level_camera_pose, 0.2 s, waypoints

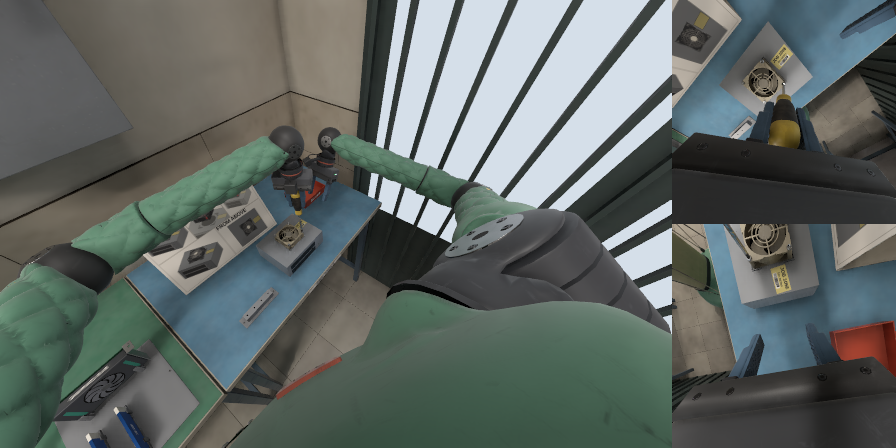R -71 609 654, -25 91 -34, -81 0 58, 60. L -125 516 515, -1 100 1, 100 1 -4, 29. Base. Head -38 50. Camera 772, 0 77 64, 100 0 0
R482652413475591466419500558060 L469629379499600501600501496029 B500500500 E500500

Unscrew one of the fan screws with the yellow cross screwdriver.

L469630379500600500596500529000
